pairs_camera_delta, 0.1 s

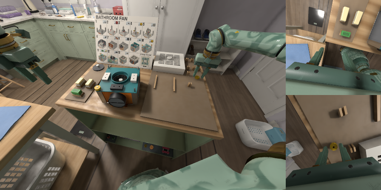R 340 -121 580, 0 64 77, -94 -26 22, 36. L -405 -61 374, 0 64 77, 98 14 -12, 60. Base. Head -17 50. Camera 1262, 0 -64 -77

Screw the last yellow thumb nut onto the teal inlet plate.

R: position x=+0 y=+4 z=+6 | L: position x=+0 y=+0 z=+0 | base forward=+0 left=+0 turn_left=+0.0
